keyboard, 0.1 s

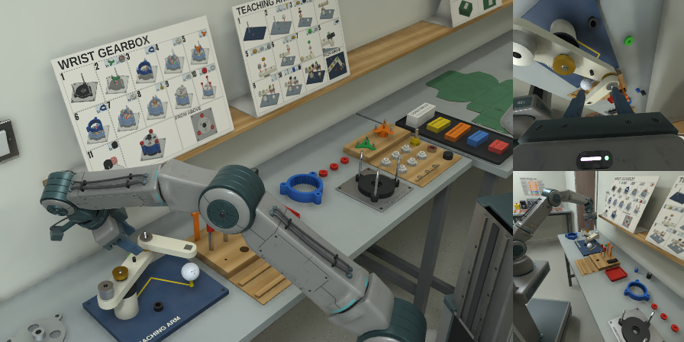R -277 814 999, 44 82 37, -41 -19 89, 51. Base. Camera 989, 0 54 84, 100 0 0

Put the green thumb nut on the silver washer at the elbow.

> a4 f2 s4 i1 q5 l4
